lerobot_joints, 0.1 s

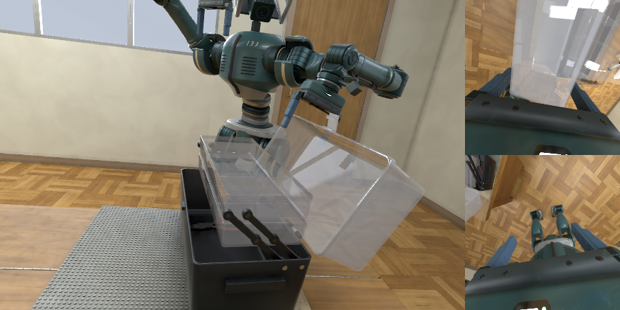R joints 132 13 -82 97 -47 100 -89, 288 12 505, 0 0 -100, 0 -100 0, 110. L joints 120 104 -113 120 -91 78 70, 364 438 260, 34 -14 -93, 73 -58 35, 110. Torso joints 416. Camera 1053 739 401, -76 -58 -29, -63 77 11
{"right_j1.pos": 131.7, "right_j2.pos": 13.4, "right_j3.pos": -82.0, "right_j4.pos": 97.0, "right_j5.pos": -46.9, "right_j6.pos": 100.0, "right_j7.pos": -89.4, "right_grip.pos": 100, "left_j1.pos": 120.2, "left_j2.pos": 103.8, "left_j3.pos": -112.7, "left_j4.pos": 119.7, "left_j5.pos": -90.7, "left_j6.pos": 77.9, "left_j7.pos": 69.8, "left_grip.pos": 100, "t1.pos": 415.6}

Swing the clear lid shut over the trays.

{"right_j1.pos": 131.7, "right_j2.pos": 13.5, "right_j3.pos": -82.0, "right_j4.pos": 97.0, "right_j5.pos": -46.9, "right_j6.pos": 100.1, "right_j7.pos": -89.5, "right_grip.pos": 100, "left_j1.pos": 119.9, "left_j2.pos": 97.8, "left_j3.pos": -111.3, "left_j4.pos": 120.8, "left_j5.pos": -93.5, "left_j6.pos": 80.8, "left_j7.pos": 76.2, "left_grip.pos": 100, "t1.pos": 415.5}
